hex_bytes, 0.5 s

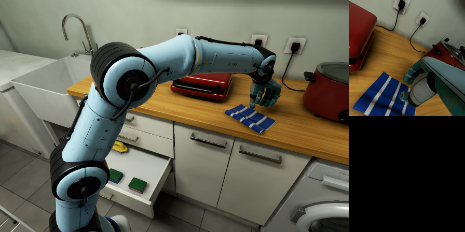R 348 450 652, 1 100 1, 77 -1 64, 30, tips 18 32 148, 25 79 149, 4 80 149, -15 80 145, -33 83 130. Camera 1000, -1 62 79, 100 2 0

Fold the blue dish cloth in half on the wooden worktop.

8188159B6800800800D448028477F98027CF7F98027C58008007C38007F67CF800
